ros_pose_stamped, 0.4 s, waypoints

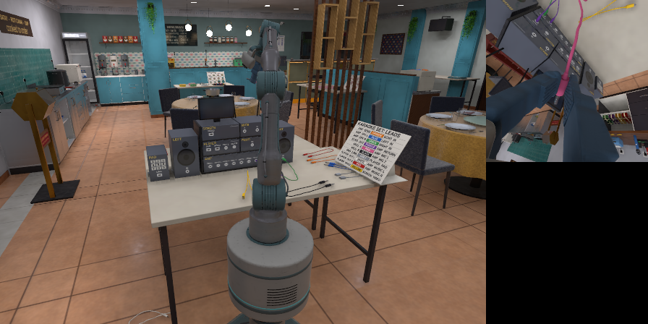R 538 -70 1367, 40 18 -90, -62 78 -12, 11. Base. Camera -931 313 1511, 91 -20 -36, -22 -98 -1
pose: {position: {x: 0.5378, y: -0.0696, z: 1.3669}, orientation: {x: -0.335, y: 0.915, z: 0.017, w: 0.225}}
gripper: {position: 0.0109}
base: {forward: 0.0000, left: 0.0000, turn_left: 0.000}

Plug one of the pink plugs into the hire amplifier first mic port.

pose: {position: {x: 0.5164, y: -0.0821, z: 1.3858}, orientation: {x: -0.277, y: 0.938, z: 0.023, w: 0.209}}
gripper: {position: 0.0000}
base: {forward: 0.0000, left: 0.0001, turn_left: 0.000}
